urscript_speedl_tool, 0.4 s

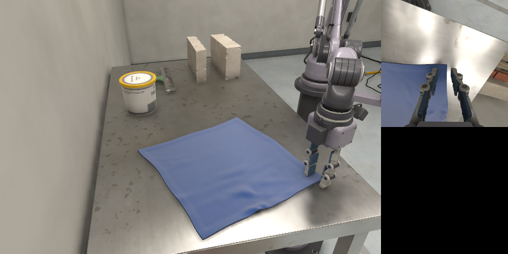R 267 438 488, 0 100 1, 46 0 -89, 30. Camera 460, -2 53 85, 100 3 0

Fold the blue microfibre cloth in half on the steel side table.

speedl(in_tool([0.000, -0.014, 0.002, -0.01, 0.02, 0.00]), a=5)
rq_move(227)
